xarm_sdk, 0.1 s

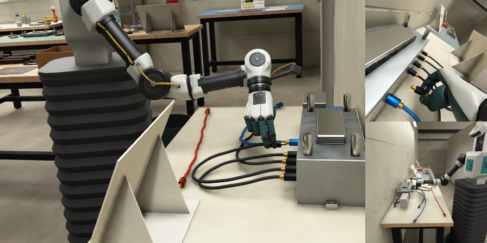R 494 -464 68, 11 -4 -99, -27 -96 0, 11, tips 15 33 124, 25 60 125, 7 58 125, -10 42 56, -22 42 51. Base. Camera 272 -1682 521, -1 96 -29, 100 -2 -9
arm.set_servo_cartesian([493.6, -464.2, 68.4, 179.8, -6.8, -15.9])
arm.set_gripper_position(99)
arm.move_thumb(15.1, 32.9, 124.3)
arm.move_index(24.6, 60.2, 125.5)
arm.move_middle(6.7, 58.0, 125.4)
arm.move_ring(-10.4, 42.5, 55.8)
arm.move_little(-22.1, 41.6, 50.9)
base.move(0.0, 0.0, 0.0)

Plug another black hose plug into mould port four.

arm.set_servo_cartesian([511.2, -470.2, 59.2, 180.4, -8.0, -17.1])
arm.set_gripper_position(0)
arm.move_thumb(17.8, 57.6, 115.0)
arm.move_index(21.9, 47.1, 120.7)
arm.move_middle(5.2, 47.7, 120.0)
arm.move_ring(-10.6, 42.7, 55.5)
arm.move_little(-21.4, 41.7, 51.6)
base.move(0.1, -0.1, 0.0)
